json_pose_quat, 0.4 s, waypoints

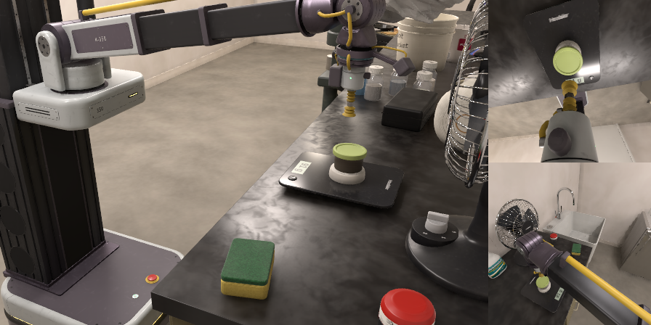R 880 -172 148, 0 0 -100, 0 -100 0, 40. Camera 1052 -1007 446, -38 82 -43, 91 42 1
{"arm": {"position": [0.880, -0.172, 0.148], "rotation": [0.000, 1.000, 0.000, 0.000], "gripper": 0.040}}

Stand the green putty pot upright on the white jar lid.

{"arm": {"position": [0.849, -0.171, 0.198]}}
